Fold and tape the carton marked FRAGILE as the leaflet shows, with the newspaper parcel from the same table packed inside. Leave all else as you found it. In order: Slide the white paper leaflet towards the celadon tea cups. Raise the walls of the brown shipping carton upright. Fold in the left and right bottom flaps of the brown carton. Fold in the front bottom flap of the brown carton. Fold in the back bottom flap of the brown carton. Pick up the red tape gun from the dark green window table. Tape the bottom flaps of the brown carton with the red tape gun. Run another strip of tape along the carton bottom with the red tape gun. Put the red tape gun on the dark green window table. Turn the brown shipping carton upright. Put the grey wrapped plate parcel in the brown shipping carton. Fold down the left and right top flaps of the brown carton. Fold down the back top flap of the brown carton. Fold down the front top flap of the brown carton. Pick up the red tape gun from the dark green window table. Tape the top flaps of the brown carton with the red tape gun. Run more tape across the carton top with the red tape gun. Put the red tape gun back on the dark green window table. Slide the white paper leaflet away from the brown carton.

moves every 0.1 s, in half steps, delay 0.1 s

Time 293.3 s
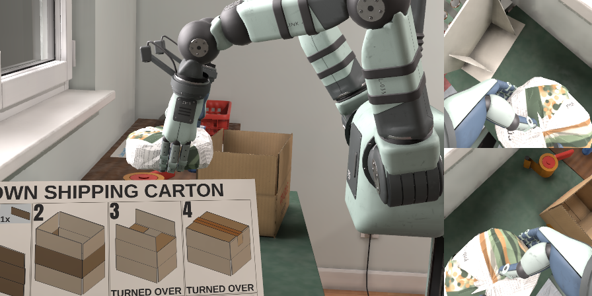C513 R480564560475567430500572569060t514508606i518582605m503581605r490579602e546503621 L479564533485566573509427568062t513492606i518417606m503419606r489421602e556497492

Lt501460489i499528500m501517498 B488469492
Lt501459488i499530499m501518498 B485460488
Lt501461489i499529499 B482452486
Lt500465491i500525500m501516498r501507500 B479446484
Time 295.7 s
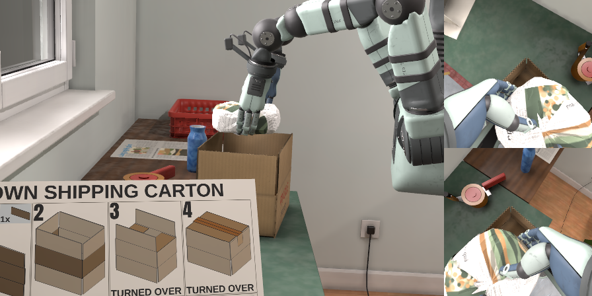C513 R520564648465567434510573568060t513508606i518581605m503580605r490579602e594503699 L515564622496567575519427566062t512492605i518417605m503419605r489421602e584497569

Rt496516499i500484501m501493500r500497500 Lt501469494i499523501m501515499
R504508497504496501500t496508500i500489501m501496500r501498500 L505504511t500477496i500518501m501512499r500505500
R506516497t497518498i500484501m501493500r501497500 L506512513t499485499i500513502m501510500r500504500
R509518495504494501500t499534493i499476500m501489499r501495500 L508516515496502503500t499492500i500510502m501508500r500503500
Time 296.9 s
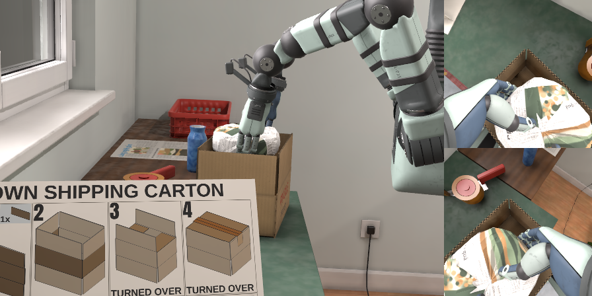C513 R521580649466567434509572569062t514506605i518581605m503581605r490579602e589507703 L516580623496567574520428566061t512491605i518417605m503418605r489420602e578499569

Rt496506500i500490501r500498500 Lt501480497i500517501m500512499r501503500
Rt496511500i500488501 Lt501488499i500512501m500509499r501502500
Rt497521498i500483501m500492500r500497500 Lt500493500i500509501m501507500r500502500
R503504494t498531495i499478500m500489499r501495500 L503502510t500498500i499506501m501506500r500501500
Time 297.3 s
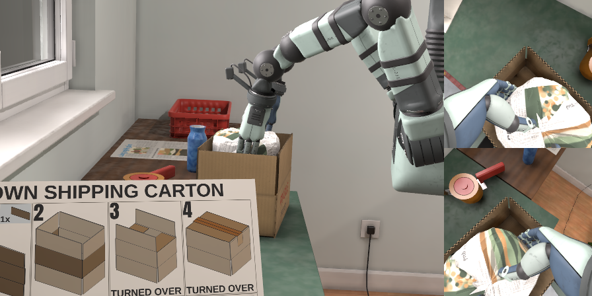C513 R521581649466567434509572569062t514506605i518581605m503581605r490579601e588508703 L516581623496567574520428566063t512493605i518416605m503418605r490419602e578499569

R505524495i499477500 L501520510t501501500i499505501m501506500
R505544495m501488499 L501540508t501496500i499507501m500508500r500502500
R505552495t497526496i500479500m501490499 L501548508t502487500i499513502m500510500r500504500
R504554497502498498500t497522497i500481500 L501548506t502475498i499519502m500513500r501505501
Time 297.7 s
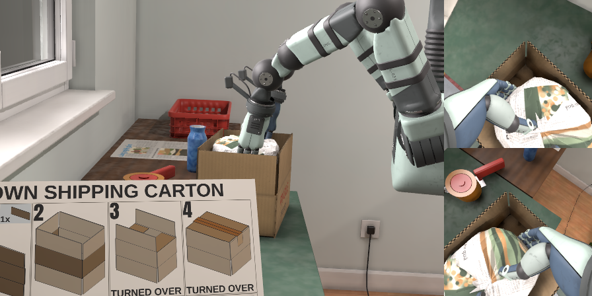C513 R521588649466567434509572569061t514507605i518581605m503580605r490578601e585510703 L516589623496568574520428567065t512494605i517416605m503417605r489419602e574501570

R505554495t497520498i500482501m501491500r500496500 L503548506t502472496i500521502m501515499r501506501
R503554494t496518498i500484501m501492500 L503552506t502471495i500522501m501516499
R501554496t496517499i500485501m500493500r500497500 L501554506t502470495i500523501
R500554498t496516499 L499554506t502471495i499522501
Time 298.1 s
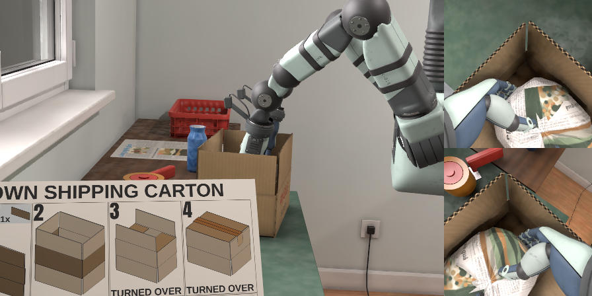C513 R521600649467567434509572569062t514506605i518581605m504580605r490578601e580515703 L516600623496567574520428566062t513492605i518417605m503418605r489420602e567505571

R502552498t496515499 L501552506t502474496i499520501m501514499r500504500
R504550499t496521498i499483501 L503548506t501477497i499517501m501513499
R504540499t496525496i499481500m501491499r501496500 L505536507t501479497i499516501m501512499r500503500
R502528496t497526496i499480500 L503524504t501477497i499517501m501513499r500504500
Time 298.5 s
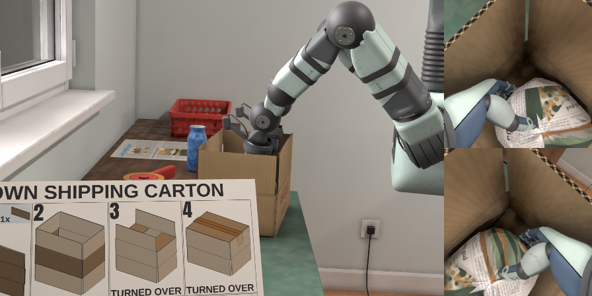C513 R521611649467567434509572569061t514506605i518581605m503580605r490578601e576520703 L516611623496567574520428566062t513493605i518418605m503419605r489420602e561509573

R502520498 L503518504t501476497
R504520499t497523497i500482500 L501518506t501479497i500516501m501512499
R504516499t496520498i500483501m501492500 L501514506t501481498i500515501m501511499r501503500
R502512496t496517499i500485501m501493500 L501510506t501482498i500514501
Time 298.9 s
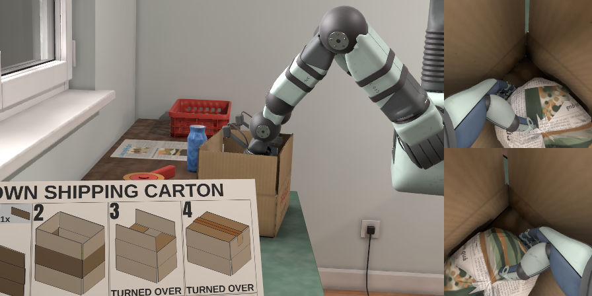C513 R521615649467567434509572569061t513506605i518580605m503580605r490578601e574522703 L516615623496567574520428566063t512494605i518418605m503419605r489420602e559512574

R504510497t496515499i500487501m501494500r500497500 L501506504t501483498i499512501m501510499
R504510497t497511500i500490501m500495500r500498500 L502504502t500488499i499509501m500507499r500502500
R504506499506498499500t499504500i500497500m500499500r500499500 L502502502494500501500t500496500i500503500m500502500r500501500
R504502502510500497500t500499500i500501500m500501500r500501500 L500498500490500501500t501500500i501500500m500500501r500501500
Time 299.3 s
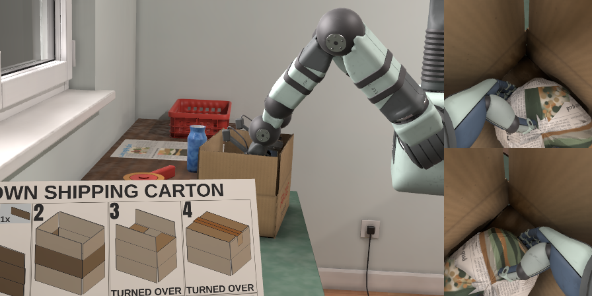C513 R522617649467568435509571570063t514505605i518580605m503580605r490578601e573523702 L516616622496568573520429567064t512494605i518417605m503418605r489420602e558512575

R501496508512502498500i500502500m500502500r500502500 L498494498488498502500i501500500m501500500r500499500
R501496510512502498500t500498500m500501500 L499492494488498502500t500501500i500500501m501500500
R503498508508500497500t500496500i500503500m500502500r500504500 L501496496492498501500t500502500i499499500m500500499r500499500
R503500504504500499500t500491500i500505500m500505500r500506500 L500500498t500506500i499497500m500497500r500497500
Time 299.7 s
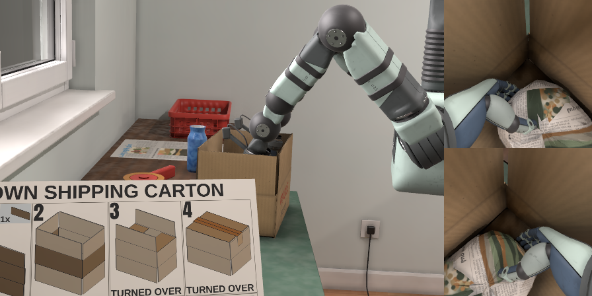C513 R522616650468574440511565575066t513504605i518583605m503582605r490580601e574522698 L515615621494573568520434573065t513495605i518417605m504418605r489419602e559510579

Rt499491499i499503500m500504500 Lt500511500i500495499m499494500r500493500
Ri499500500m500502500r499503501 Lr500495500
R502500502m500499500 Li500499500m500498500r500498500
Ri500499500m500499500 Li500501501m500501500r500501500
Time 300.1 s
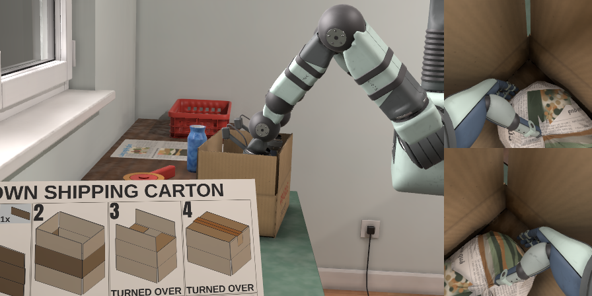C513 R522616650468574441511565575078t513495604i518585605m503585605r490586602e574521697 L515615621494573568520434573081t513506605i518412604m503412605r489414602e559510579

R500502502t500499500r500499500 L501500504i500503501m500503500
R498504504 L501502504i500503501
hold
hold
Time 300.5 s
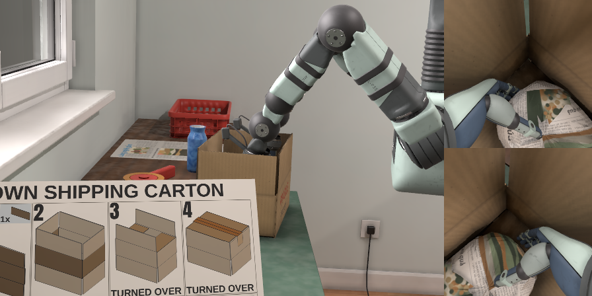C513 R521617651468574441511565575078t513494604i518585605m503585605r490585602e573522697 L515616621494573568520434573078t513506605i518416606m503415605r489415602e559511579

hold
R504488501 L502488498
R504476499 L502476496
R504472497 L504472497
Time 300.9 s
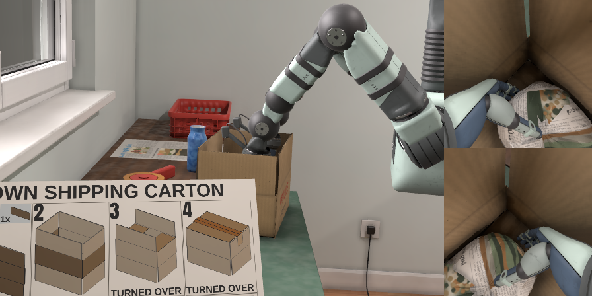C513 R521614650468574441511565575078t513494604i518585605m503585605r490585602e574520697 L515613621494573568520434573078t513506605i518416606m503415605r489415602e560509578

R502470498 L502470498
R500462500 L500464500
R500454500 L500454500
R502450502 L502446500
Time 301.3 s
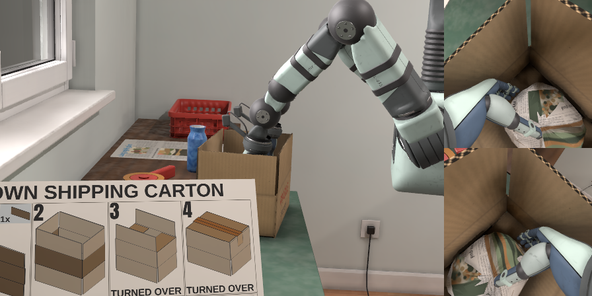C513 R521606650468574441511565575078t513494604i518585605m503585605r490585602e578516697 L515605620494573568520435573078t513506605i518416606m503415605r489415602e565506576

R502448502 L502442500
R502440502 L502432502
R502430502498500500500 L501422504
R506422503 L503420506502502500500
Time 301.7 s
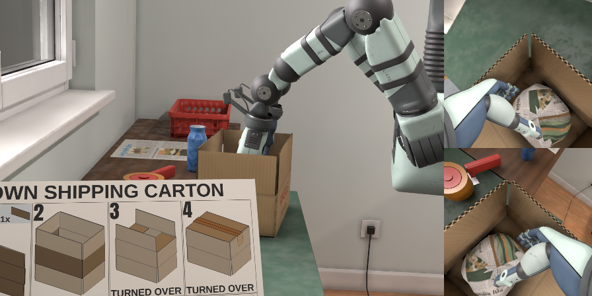C513 R521593650468574441511565575078t513494604i518585605m503585605r490585602e583511698 L515590620494573568520434573078t513506605i518416606m503415605r489415602e573501574

R506418501498498502500 L503424504
R504420501 L502424500502500500500
R502422500496500501500 L502424500502500500500
R502422502 L506422501504500499500
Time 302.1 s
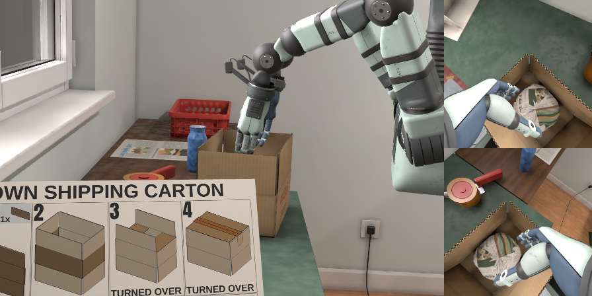C513 R521575650468572439510567574078t513494604i518585605m503585605r490585602e591505697 L515574620494572569520433572078t513506605i518416606m503415605r489415602e582497573

R503428504 L508428501
R504458502 L506456501
hold
R501502504
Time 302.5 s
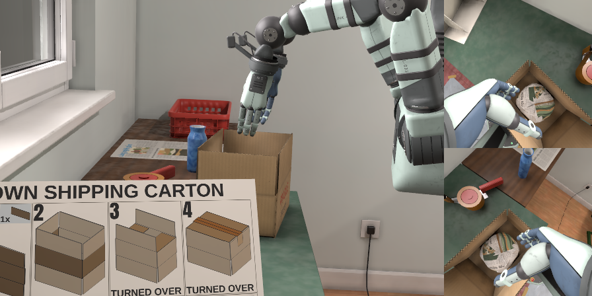C513 R521565650467572439510567573078t513494604i518585605m503585605r490585602e595502695 L516563620495571570520432571078t513506605i518416606m503415605r489415602e586495572

hold
R504500502
hold
hold
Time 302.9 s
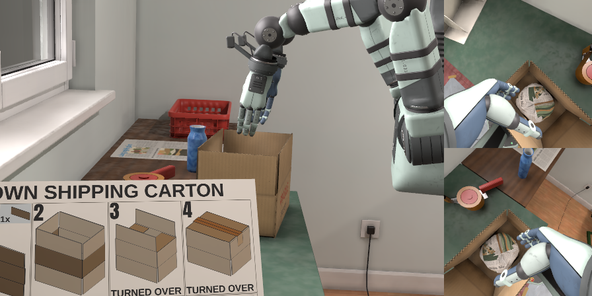C513 R521565650468572439510567573078t513494604i518585605m503585605r490585602e595502695 L516564620495571570520432571078t513506605i518416606m503415605r489415602e586496572

R504500501
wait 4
Lt500503499i500495498m500498500
Lt500512496i500486494m500491497r500495498
Lt499519491i500477487m500482492r500486494
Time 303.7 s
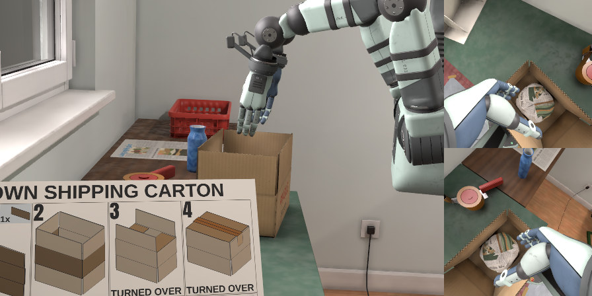C513 R521565650468572439510567573078t513494604i518585605m503585605r490585602e595502695 L516564620495571570520432571080t513507604i518415606m503414605r489414602e586496572

Lt499521487i500479487m500481489r500482491
Lt498515488i500485489r500482489
Li500490491m500490492
Li500492492r500492494
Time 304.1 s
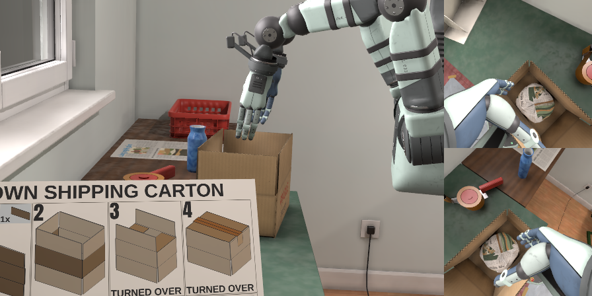C513 R521565650468572439510567573078t513494604i518585605m503585605r490585602e595502695 L516564620495571570520432571081t511529591i517394595m503394594r489395592e586496572

Lt502501498i500494493
hold
hold
R509504525486496500500t500502500i500498500m500498500r500499500 L498498498502520512500i500501500
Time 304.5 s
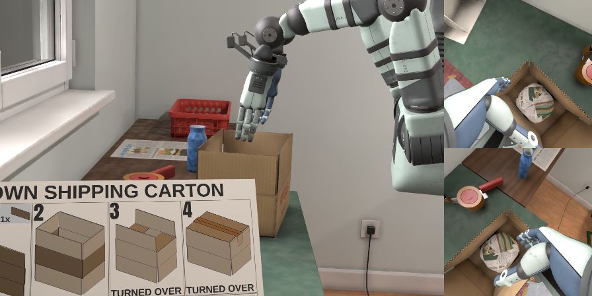C513 R521565650468572439510567573078t513494604i518585605m503585605r490585602e595502695 L516564620495571570520432571081t513531589i517388589m503389590r489389588e586496572

R514508548474494501500t500506500i500494500m500495500r500495500 L495496493503538525500i500502501e502508456
R519510557470494500500t500509500i500491500m500491500r500492500 L495496495502544531500e494516439
R522510551472494500500t500510500i500490500m500490500r500490500 L493496495502544531500e488522436
R522512547472494500500t500504500i500495500m500495500r500495500 L491498491504544529500e488526436
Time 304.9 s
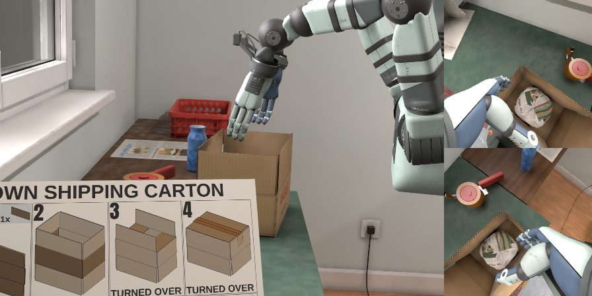C513 R524566659470560425507579560064t513501605i518577605m503578605r490579602e598506717 L514563619502570572549437560081t513531588i517390590m503389590r489389588e585498562

R520514547472494500500t500505500i500495500m500495500r500495500 L491500491504542529500e489528440
R519524543470494500500t500507500i500493500m500493500r500494500 L493498493504542529500e489530442
R518536535470494500500t500510500i500490500m500490500r500491500 L493498495502544529500e491532444
R516542534472494498500t500511500i500489500m500489500r500489500 L493498493502544529500e490532448
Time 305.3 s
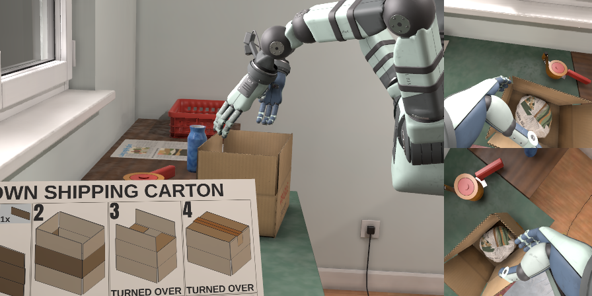C513 R528569667474542413505591542048t513509605i518569605m504570605r490571602e602517735 L511562617510569572578449537081t513531588i517390590m503389590r489389588e584504551

R516540534472494498500t500511500i500495500m500489500r500489500 L493498491504544529500e487540446
R516540532470494500500t500503500i500495500m500495500r500495500 L493500493504544529500e479550441
R515542528472494500500t500503500i500496500m500496500r500496500 L493504495504542529500e473558444
R507538507484496500500t500503500i500497500m500499500 L492504497504544529500e472562448
